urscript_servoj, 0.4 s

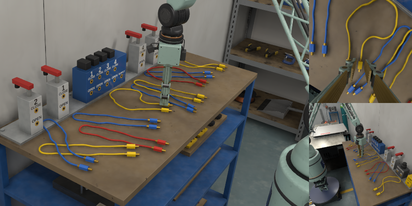R joints 15 35 121 0 25 138, 653 -161 38, 0 0 -100, 46 -89 0, 28. Torso joints 128. Base. Camera -28 1145 823, 42 -77 -48, -85 -52 9
servoj([0.2539, 0.6051, 2.1045, 0.0021, 0.4344, 2.4129])
rq_move(214)
set_torso([0.128])
set_base([0.000, 0.000, 0.0000])

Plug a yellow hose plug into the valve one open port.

servoj([0.2539, 0.6213, 2.1107, 0.0020, 0.4088, 2.4130])
